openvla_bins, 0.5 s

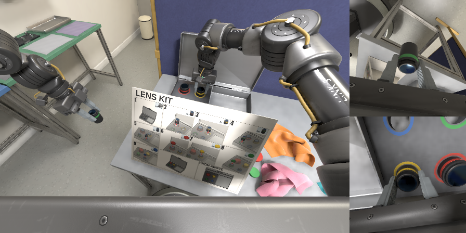R 139 -139 708, 0 58 82, -98 -18 12, 43. L -323 -10 530, 34 55 76, 0 -81 58, 37. Base. Head 0 54. Camera 548, 0 -58 -81

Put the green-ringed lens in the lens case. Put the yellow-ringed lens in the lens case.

128 133 135 128 128 128 75 128 128 128 128 128 128 1 128 128 128 128 128
